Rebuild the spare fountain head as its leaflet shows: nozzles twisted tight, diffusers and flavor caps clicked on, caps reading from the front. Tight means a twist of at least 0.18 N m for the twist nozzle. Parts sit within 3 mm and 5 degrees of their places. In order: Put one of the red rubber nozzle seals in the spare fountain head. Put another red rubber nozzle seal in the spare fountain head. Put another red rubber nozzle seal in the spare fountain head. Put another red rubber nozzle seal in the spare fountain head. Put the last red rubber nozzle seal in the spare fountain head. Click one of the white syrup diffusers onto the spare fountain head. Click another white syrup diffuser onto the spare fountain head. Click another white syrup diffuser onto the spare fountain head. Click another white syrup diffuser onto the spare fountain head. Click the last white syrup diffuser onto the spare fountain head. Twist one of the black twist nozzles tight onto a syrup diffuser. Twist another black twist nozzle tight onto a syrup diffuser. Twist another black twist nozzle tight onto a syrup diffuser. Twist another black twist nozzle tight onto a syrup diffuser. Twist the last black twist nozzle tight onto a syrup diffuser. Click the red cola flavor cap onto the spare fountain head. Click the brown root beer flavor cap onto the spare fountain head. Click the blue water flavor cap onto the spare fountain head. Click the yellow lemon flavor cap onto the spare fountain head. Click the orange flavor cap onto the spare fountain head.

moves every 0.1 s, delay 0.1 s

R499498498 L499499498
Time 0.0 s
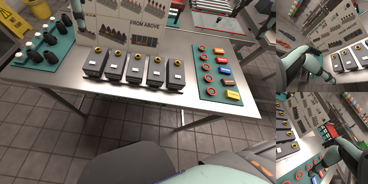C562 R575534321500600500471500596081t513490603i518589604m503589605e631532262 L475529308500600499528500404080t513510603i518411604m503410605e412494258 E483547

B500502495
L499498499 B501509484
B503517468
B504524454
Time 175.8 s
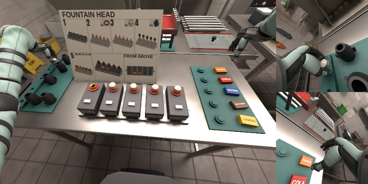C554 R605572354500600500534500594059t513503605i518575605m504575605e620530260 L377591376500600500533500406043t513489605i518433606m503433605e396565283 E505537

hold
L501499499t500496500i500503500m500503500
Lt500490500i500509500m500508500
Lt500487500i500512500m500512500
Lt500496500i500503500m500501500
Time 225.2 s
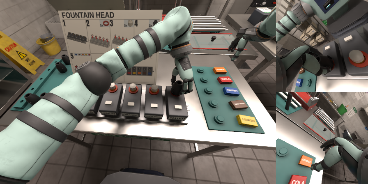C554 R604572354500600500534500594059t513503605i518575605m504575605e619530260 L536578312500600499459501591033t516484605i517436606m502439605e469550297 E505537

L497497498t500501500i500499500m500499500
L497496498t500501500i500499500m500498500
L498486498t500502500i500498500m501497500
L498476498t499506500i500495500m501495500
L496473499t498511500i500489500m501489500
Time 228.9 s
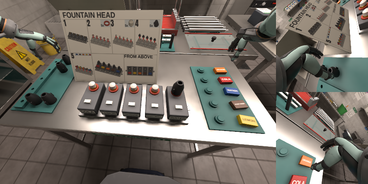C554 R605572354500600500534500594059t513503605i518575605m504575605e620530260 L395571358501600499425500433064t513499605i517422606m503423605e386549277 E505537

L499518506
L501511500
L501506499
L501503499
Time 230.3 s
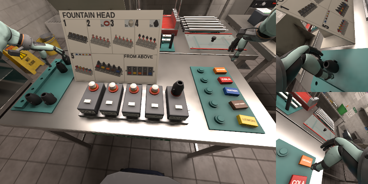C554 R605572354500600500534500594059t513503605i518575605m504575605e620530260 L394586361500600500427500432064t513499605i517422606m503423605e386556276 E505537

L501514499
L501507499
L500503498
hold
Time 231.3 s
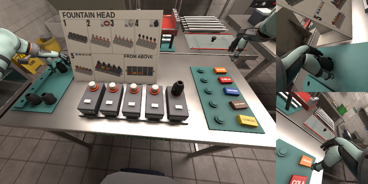C554 R605572354500600500534500594059t513503605i518575605m504575605e620530260 L395592361500600500427500432064t513499605i517422606m503423605e386558275 E505537

hold
L501498499
hold
Lt499499500i501501500m500503500
Lt499493500i501506500m500508500
Lt500490500i500510500m500512500
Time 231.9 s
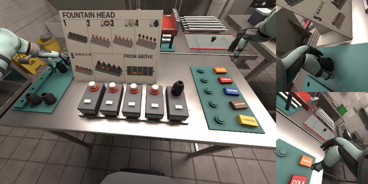C554 R605572354500600500534500594059t513503605i518575605m504575605e620530260 L395592361500600500427500432060t513498605i518424606m503426605e386558275 E505537

L500499498t500490500i500510500m500512500
Lt500490500i500510500m500511500
Lt500491500i500509500m500505500
L501498499t500492500i500506500m500504500
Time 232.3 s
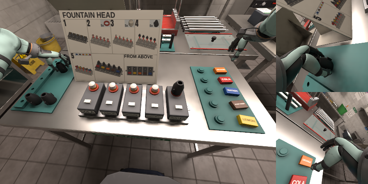C554 R605572354500600500534500594059t513503605i518575605m504575605e620530260 L395592361500600500427500432036t513486605i518436606m503438606e386559275 E505537

Lt500501499i500502499
L501496498t501487497i500510497m500507498
L500487498t502471491i499520494m501512496
L500475499t504460484i499525491m501515494
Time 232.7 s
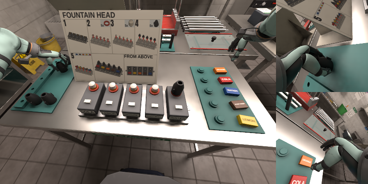C554 R605572354500600500534500594059t513503605i518575605m504575605e620530260 L395590361500600500427500432032t513485604i518441605m503440605e386558275 E505537

L501462498500499500500
L503452496500498500500i499524491m501517494
L509452489500495500500t503466488i499522493m501515495
L517459481500492499500t502473491i499518495m500512496
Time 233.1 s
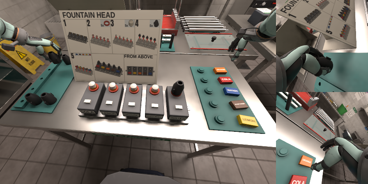C554 R605572354500600500534500594059t513503605i518575605m504575605e620530260 L397572359500600500430500429030t513484604i518441605m504440605e384549275 E505537

L526473472500487499500t501480495i500512497m500510497
L533487465500484500500t500485497i500509498m500508498
L539495464500483499500t500489498i500506499m501506499
L542498467500483498500t499492499i499504500m501505499
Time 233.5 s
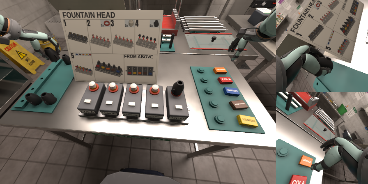C554 R605572354500600500534500594059t513503605i518575605m504575605e620530260 L411565346499600501448500415031t513485605i518441605m503440606e375543261 E505537

L545499471500483499500t499494499i499502500
L547500475499482499500t499495499
L548499478499482498500t500494499
L548498480500483499500t500490499i500504499
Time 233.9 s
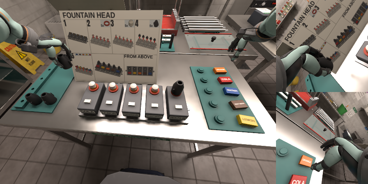C554 R605572354500600500534500594059t513503605i518575605m504575605e620530261 L431565335500600500473500404033t512486604i518441606m504441606e375538259 E505537

L549498482500483499500t501485498i500507499m500507498
L550499484500482499500t501480496i500510497m500508497
L550499486499482499500
L551498487500483499500t501484497i499508498
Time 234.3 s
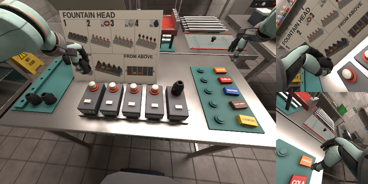C554 R605572354500600500534500594059t513503605i518575605m504575605e620530260 L452565329500600500500500400031t513485605i518442605m503441606e385538275 E505537

L551498487500482499500t501486498i499506499m500507498
L550498487500482499500
L550497487500482500500
L550497487500482500500t500488498i500506499
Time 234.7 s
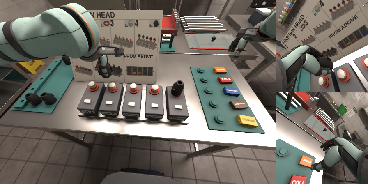C554 R605572354500600500534500594059t513503605i518575605m504575605e620530260 L475565323500600500526500404032t513485605i518441606m503441606e407528291 E505537

L550498487500482499500t500490498i500504499m501506498
Re498502504 L550498487500482499500t499493498i500503499m501505498e565459506
L549498487500483499500t499494499i500502499e568455495
L548498487501484499500t500491499i500503500e567462488
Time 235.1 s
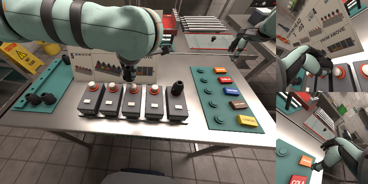C554 R604572354500600500534500594059t513503605i518575605m504575605e620530260 L497566318499600500551500414033t513486604i518441605m503441605e436509294 E505537

L544499488501488499500t500484497i500506498m500506498e561474485
L538501490500493499500t501475494i499512497m500509497e550484485
L527503493t502472492i499515495m501511496e534494490
L515504496t502474493i499514496e522497493
